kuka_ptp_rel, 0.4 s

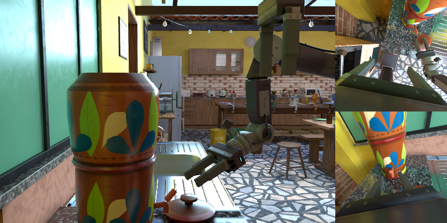R joints 15 62 122 141 68 -3, 550 -163 155, 82 39 -42, 43 -90 0, 50. L joints -24 19 70 0 91 24, 406 34 449, 0 0 -100, 0 -100 0, 110. Torso joints 880. Camera 626 613 426, 0 -99 -11, -100 0 0

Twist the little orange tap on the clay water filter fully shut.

R: PTP_REL {A1 -5.29, A2 4.58, A3 -9.92, A4 3.81, A5 -4.11, A6 3.67}
R: GRIP(57.0)
L: PTP_REL {A1 0.03, A2 0.05, A3 -0.05, A4 0.01, A5 0.01, A6 -0.04}
